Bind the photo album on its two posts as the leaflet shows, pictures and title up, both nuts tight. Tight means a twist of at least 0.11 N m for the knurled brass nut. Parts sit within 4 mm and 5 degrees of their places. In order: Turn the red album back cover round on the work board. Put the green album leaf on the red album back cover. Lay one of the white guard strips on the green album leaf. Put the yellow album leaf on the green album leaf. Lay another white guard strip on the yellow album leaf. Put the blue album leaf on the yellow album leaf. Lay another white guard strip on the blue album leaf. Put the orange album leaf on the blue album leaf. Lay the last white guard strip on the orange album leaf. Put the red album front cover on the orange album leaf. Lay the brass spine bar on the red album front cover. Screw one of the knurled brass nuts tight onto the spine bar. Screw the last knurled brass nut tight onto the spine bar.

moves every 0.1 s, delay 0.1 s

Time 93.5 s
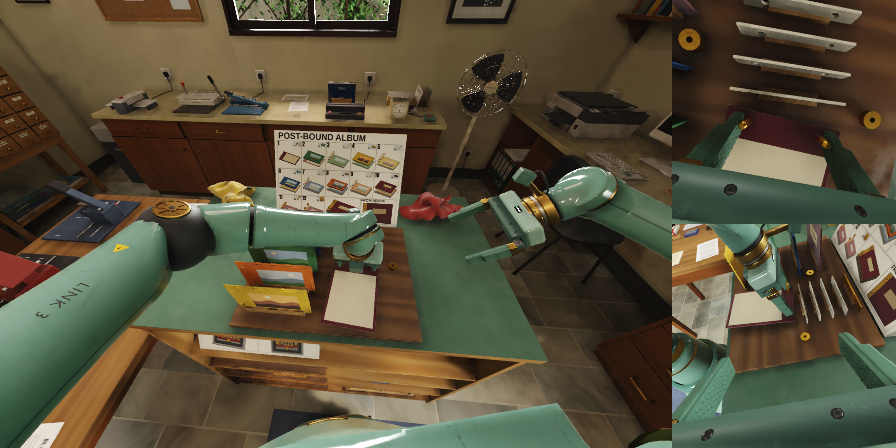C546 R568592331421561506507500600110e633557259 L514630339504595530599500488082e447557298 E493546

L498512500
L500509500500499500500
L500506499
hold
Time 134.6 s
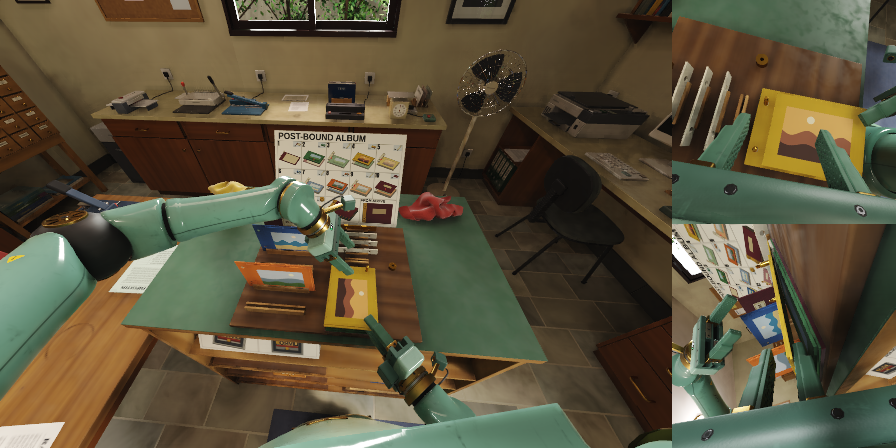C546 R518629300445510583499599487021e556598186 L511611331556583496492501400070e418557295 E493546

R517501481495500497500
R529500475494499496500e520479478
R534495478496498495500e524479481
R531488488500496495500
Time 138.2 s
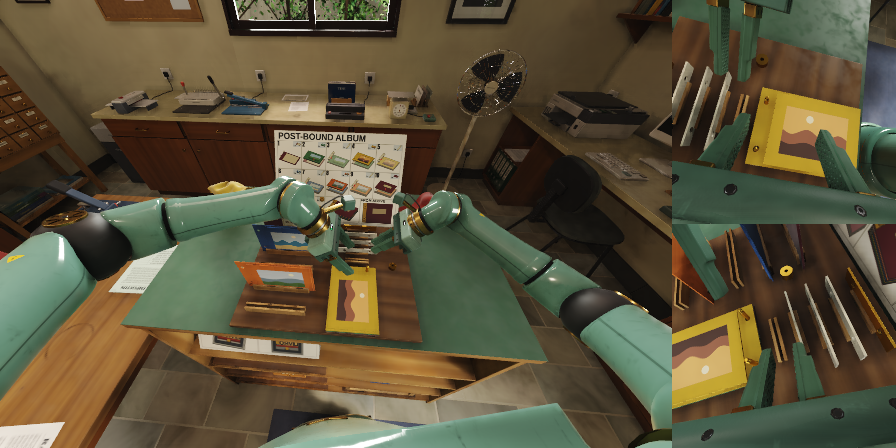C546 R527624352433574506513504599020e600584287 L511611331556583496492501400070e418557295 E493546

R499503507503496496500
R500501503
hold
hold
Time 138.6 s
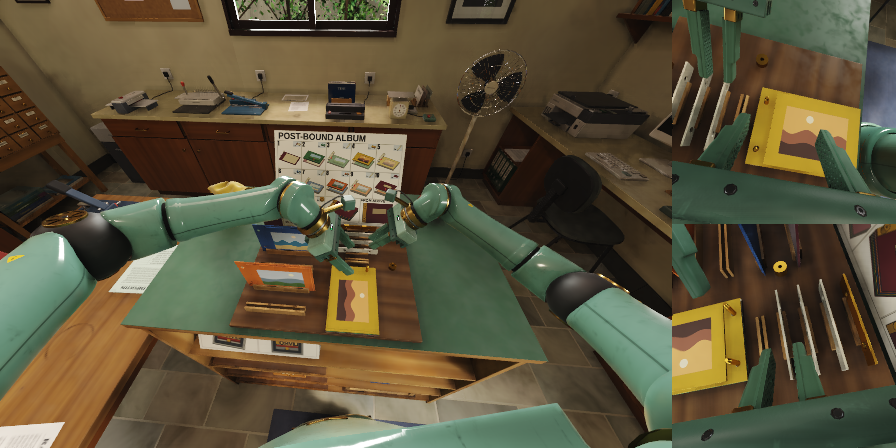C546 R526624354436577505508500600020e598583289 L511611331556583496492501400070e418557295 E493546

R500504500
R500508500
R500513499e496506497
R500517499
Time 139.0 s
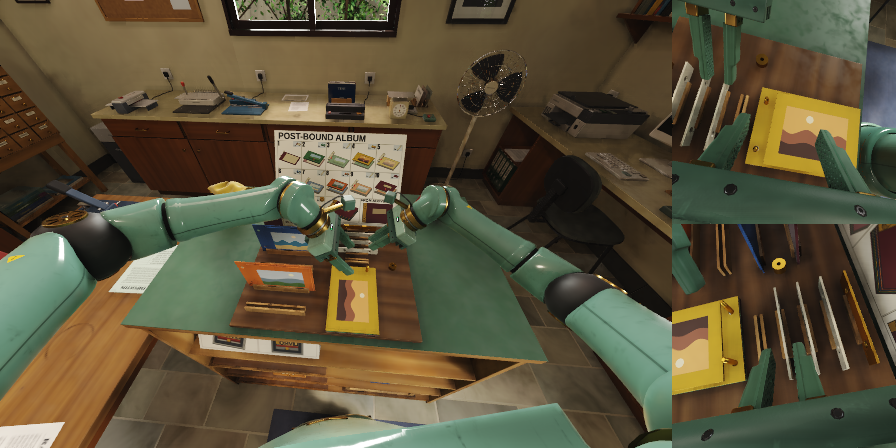C546 R527627354436577505508500600020e597585288 L511611331556583496492501400070e418557295 E493546

R500519499
R500517500
R500513499
R500508499
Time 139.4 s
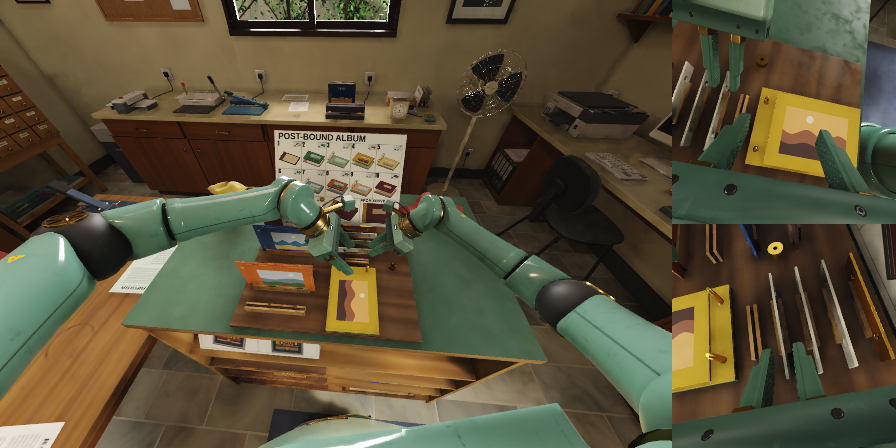C546 R527634354436577505508500600020e595587287 L511611331556583496492501400070e418557295 E493546

hold
hold
hold
R500501500501501500480 L500501500500500500475
hold
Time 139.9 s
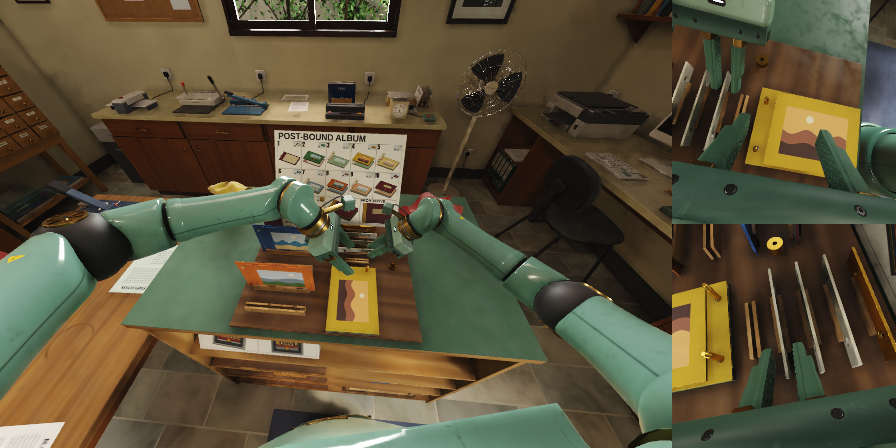C546 R526635354436577505508500600020e595588287 L511611331556583496492501400070e418557295 E493546

R500501500500500500500
hold
R500498500
R500493500
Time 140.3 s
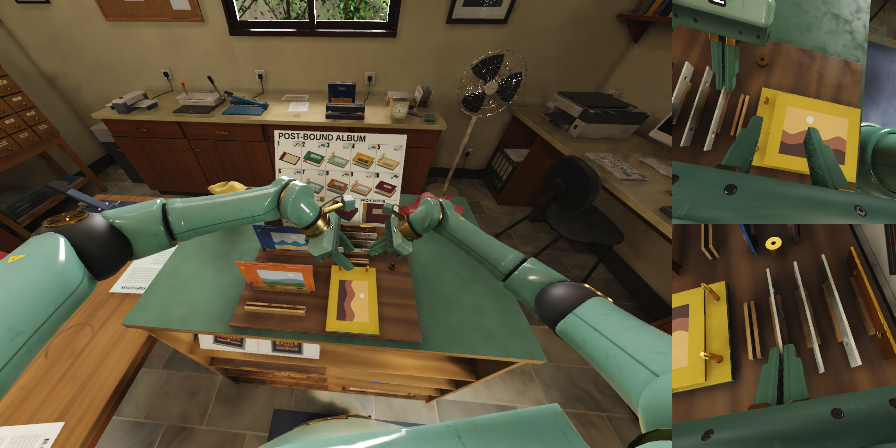C546 R526635354436577506509500600003e595588287 L511612331556583496492500400045e418557295 E493546

R500487499499501500500
R500482496497503501500
R499481493494506503500
R498484489491509504500
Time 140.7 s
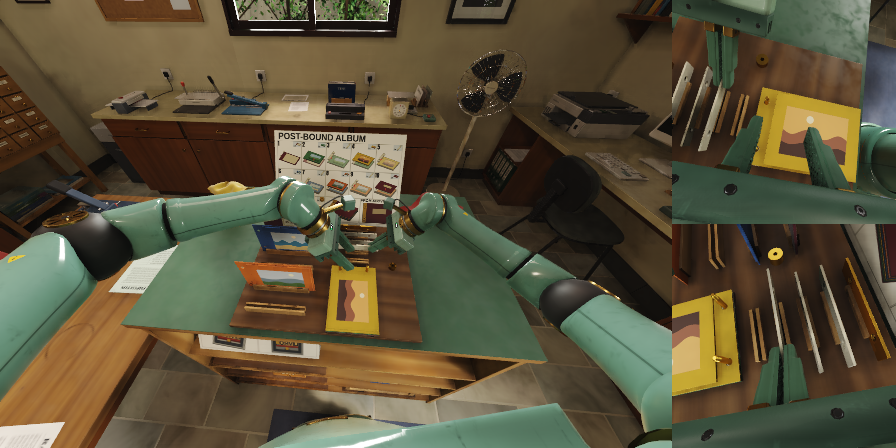C546 R526628353436576506512503599003e598586287 L511612331556583496492500400045e418557295 E493546

R497488486489511505500 L500500499
R497489485488512506500 L500500499501501500500
R497489484487512506500 L500498500504504500500
R496489484487512505500 L500496500508508500500
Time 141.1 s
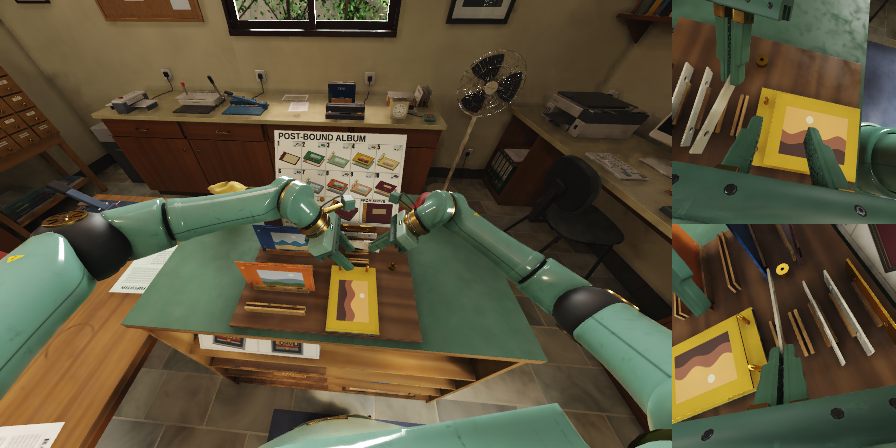C546 R525622348431572505528520594003e602587282 L511611331556583496490502400045e418557295 E493546

R496489485488512505500 L500495500511510500500
R497489485488512505500e505507487 L500494500512511500500
R497489485487512506500 L501493501512512500500
R497489484487513506500 L501493500512512500500
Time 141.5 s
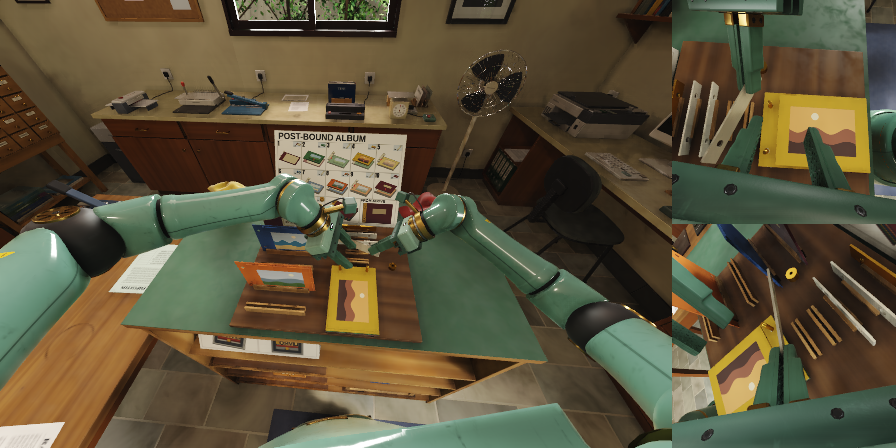C546 R524617341426567506542540581003e604590277 L511608331556583501475518405045e417554296 E493546

R497489485488513505500 L500493500513512500500
R496489485488512505500 L500493500513512499500
R496489485487512505500 L501493500512513499500
R497489485487512506500 L501493501513512500500
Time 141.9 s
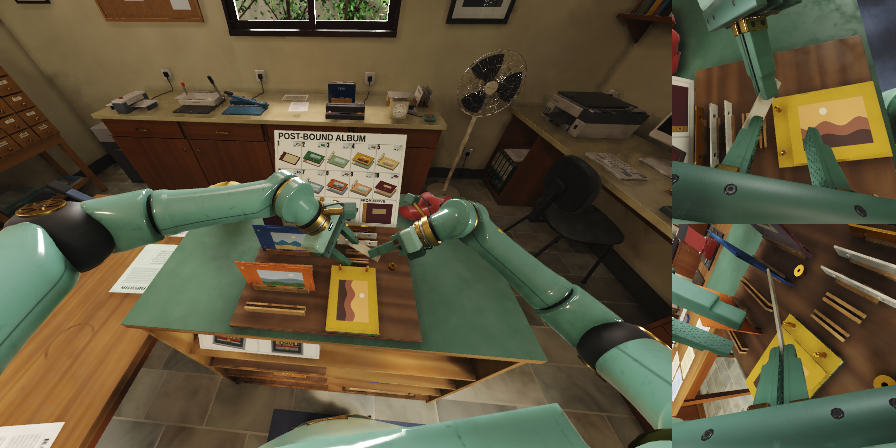C546 R522612334422563508553557563003e606592271 L511605332557582506459535416045e415552295 E493546

R498489486488512506500 L501493501513512500500
R497489486488512505500 L501493500512512500500
R497490485488512505500 L501493500512512499500
R497490486488512505500 L500493500512512499500
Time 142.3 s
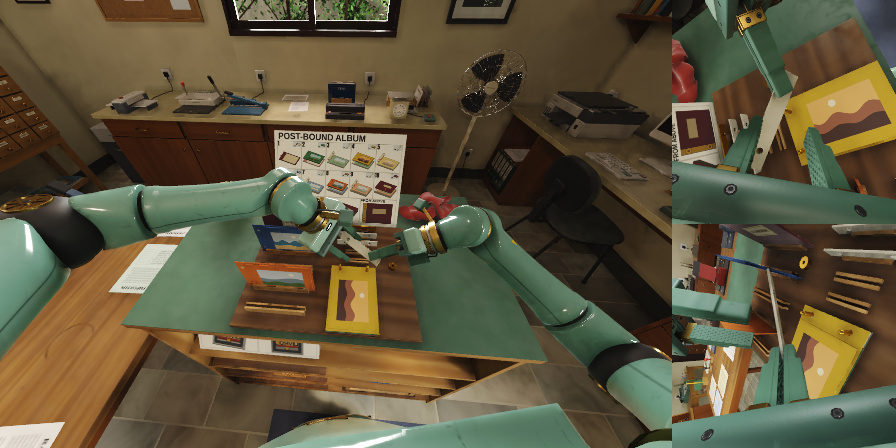C546 R521607328419558512557571540003e607595264 L511601332558580511444550433045e413550295 E493546

R497491489490510504500 L500494500510510500500
R498494492493507503500 L501496500507507500500
R499498495496504502500 L501499500504503500500
R500500498498501501500
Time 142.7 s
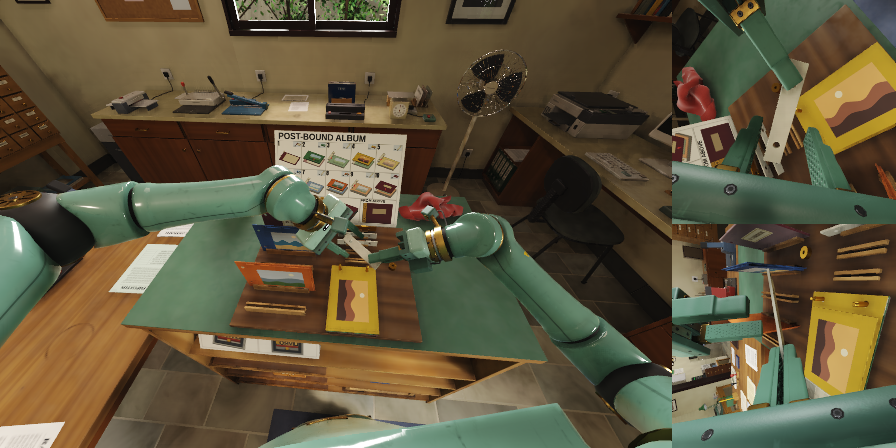C546 R520603324418555516557579522003e607597261 L512599332560578514437558449045e412549295 E493546

hold
hold
L502503500500501499500
L504507501
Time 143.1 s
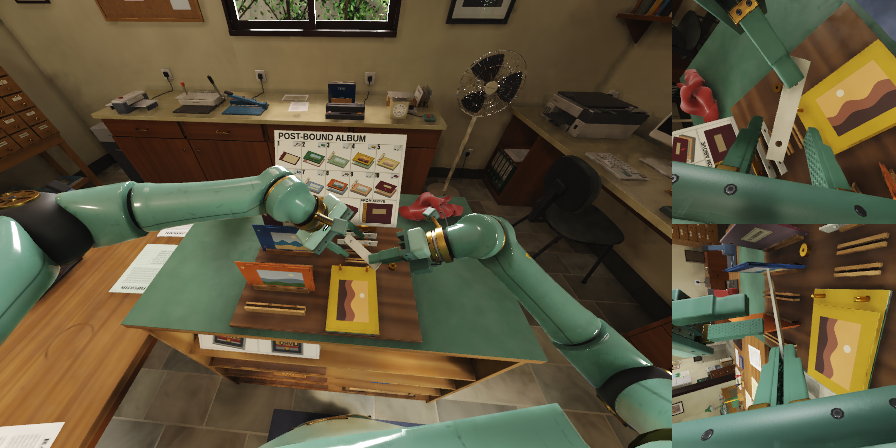C546 R520603324418555515557579521003e607597261 L512599332560578514437558449045e412549295 E493546

L506511502
L508513502
L507511501
L504507500
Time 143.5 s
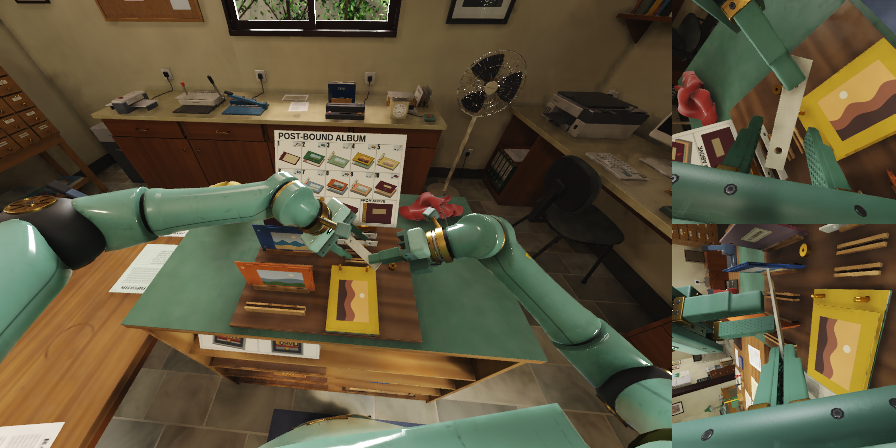C546 R520603324418555515557579521003e607597261 L515603333561578514437559450045e415552296 E493546

L502503500500500499500
hold
L500501500
hold
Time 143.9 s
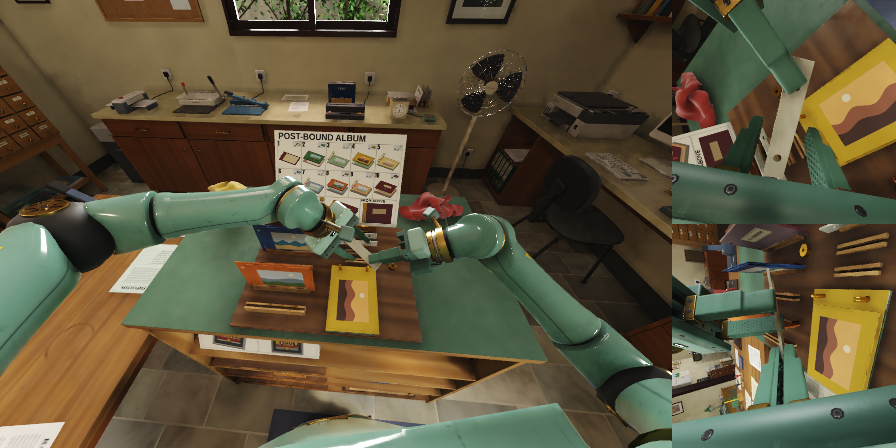C546 R520603324418555515557579521003e607597261 L516604333562577514437559450045e416553295 E493546

L500501500500500500460
L500501500500500500460
L500501499500500500460
L500501499500500500490
L500501499500500500490
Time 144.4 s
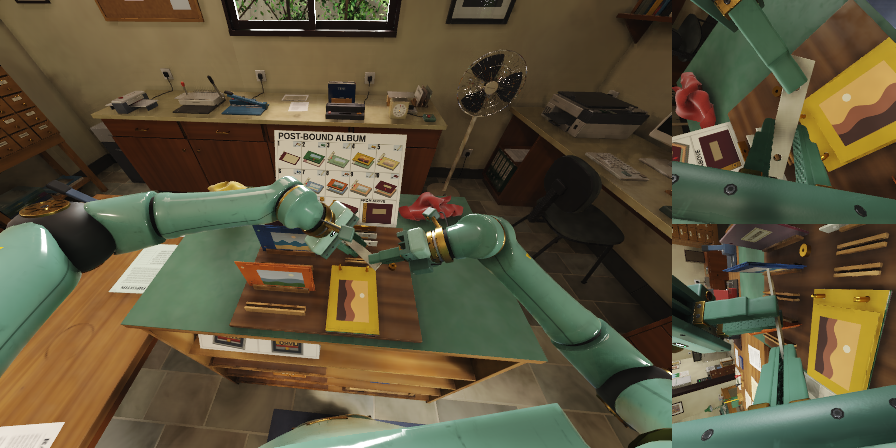C546 R520603324418555515557579521003e607597261 L516604333562577514437559449021e416553296 E493546

L500501500500500500490
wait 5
R500500499500500500529
hold
hold
hold
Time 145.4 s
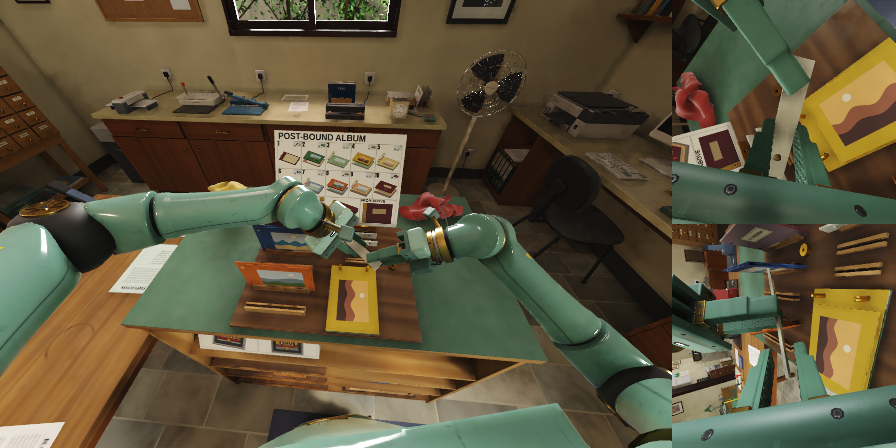C546 R520603324418555515557579521032e607597261 L516604333562577514437559449021e416553296 E493546

R502500500
R505497499 L500500499
R511494498501500500500 L500501499
R517491497502499500500 L499502499499499501500
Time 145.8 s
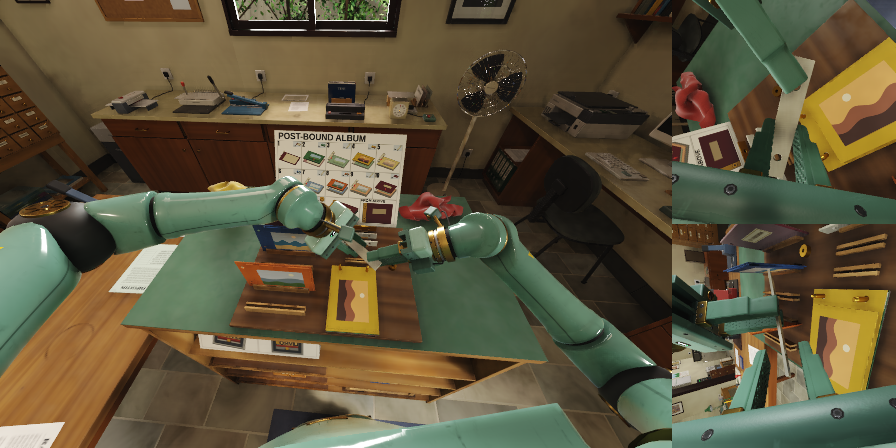C546 R522602323418555515557579521032e609595260 L516604333562577514437559449021e416553295 E493546

R518492501505496499500 L499504499498496503500
R514497506508493498500 L499507498496492505500
R510501510511490498500 L499510497494489506500
R508504511513489498500 L498512497493488507500
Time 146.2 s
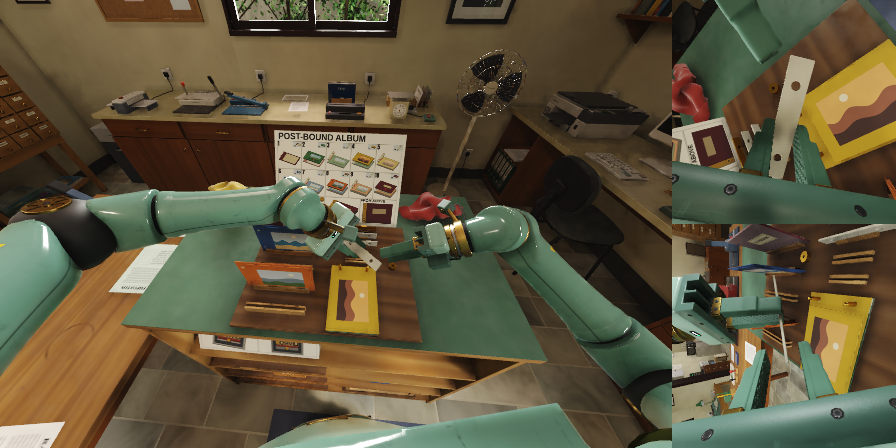C546 R529599325418555514557576533032e613591261 L515606333557581515439553442021e418551297 E493546

R508505512514489497500 L497512497492487508500
R508504512515489497500e500495510 L497511497492486508500
R508504512515488497500 L497511496492486508500
R508505513514488497500 L498512496492487508500
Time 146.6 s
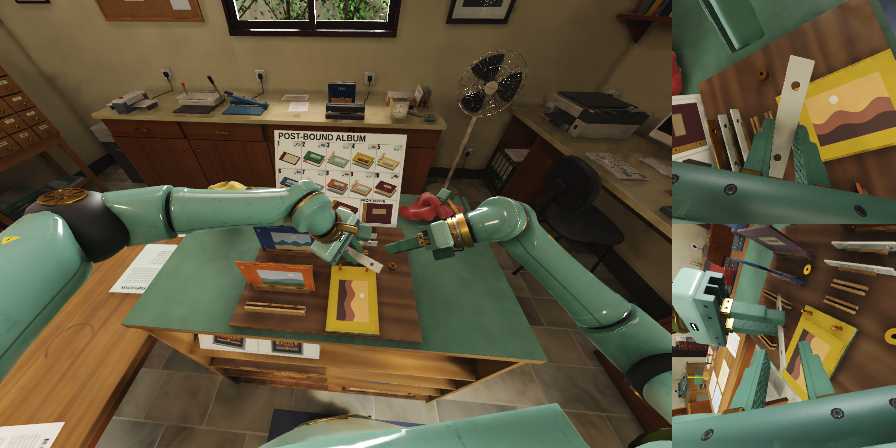C546 R532600330418556512551564558032e614589264 L514611332544589515447539424021e423549298 E493546

R508505513514489497500 L498512496492487508500
R508505512514489498500 L497512496493486508500
R507504512514489498500 L497511495493486508500
R507505512514489497500 L498511495492487508500
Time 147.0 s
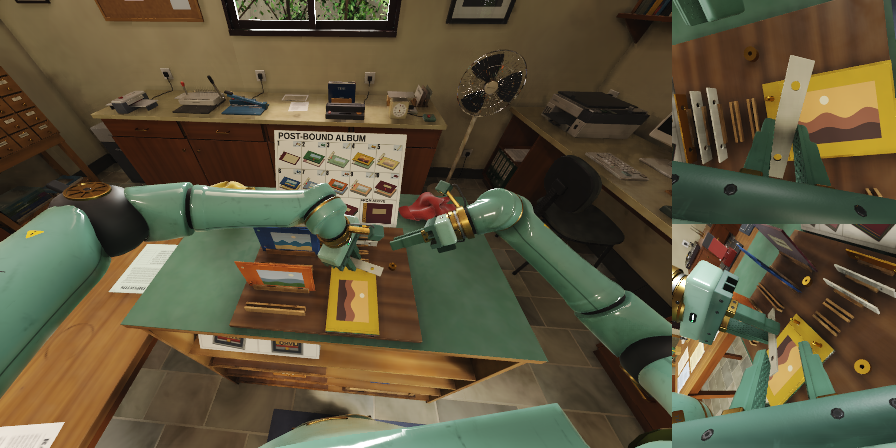C546 R536602336418557509542547578032e614586269 L513616330530594512461524411021e430548299 E493546

R508505512514489497500 L497511495492487508500
R508505512515489497500 L498511495492487508500
R508504513515489497500 L498511495493487507500
R508505513514488497500 L498511495493487507500
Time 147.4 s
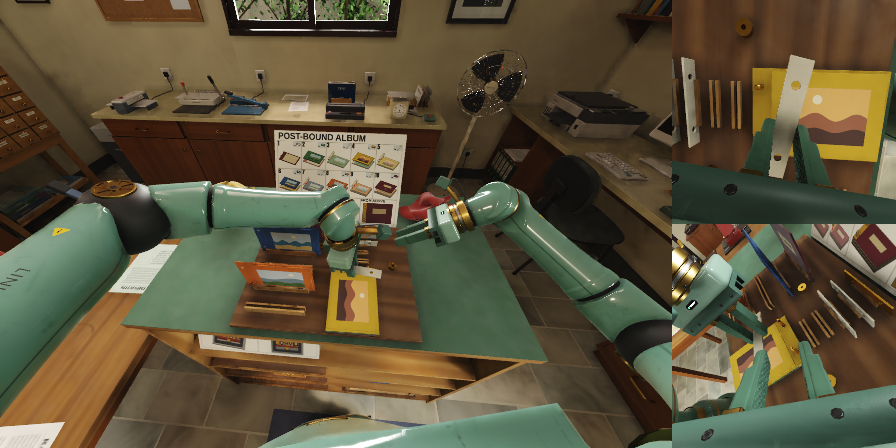C546 R539604341419559508528527592032e613584273 L512620328517598505478509403021e437549300 E493546

R507505512514489497500 L498509496494489506500
R507504512514489497500 L499506497496492505500
R506504510512491497500 L499503498497496503500
R505503507508494498500
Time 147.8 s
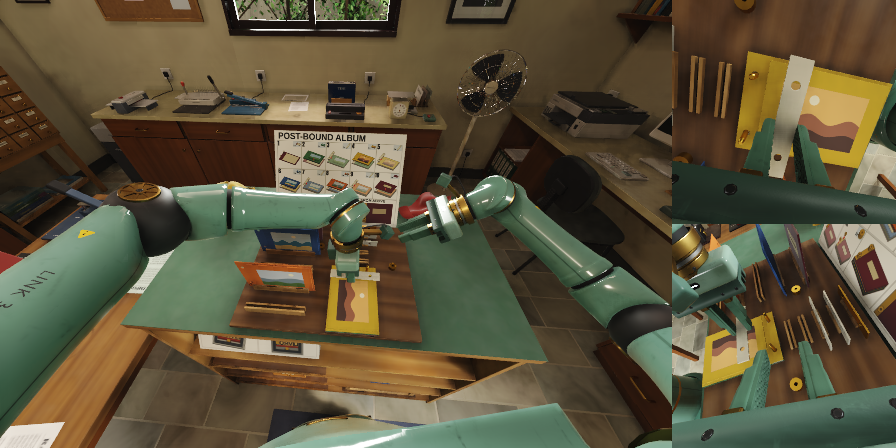C546 R542605347421561506513506599032e612581277 L511623327509600500493500400021e441549300 E493546

R503502503504496499500
R501501501 L500501499
R500501500501500500500
hold
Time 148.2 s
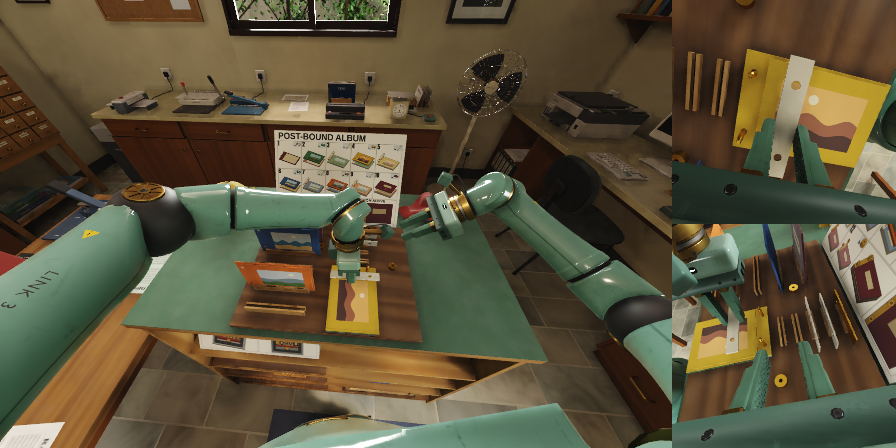C546 R543606348421561506508501600032e612581278 L511623327509600499493499400021e442549300 E493546

L500501500
L500501502
L500502505
L500503510501500499500
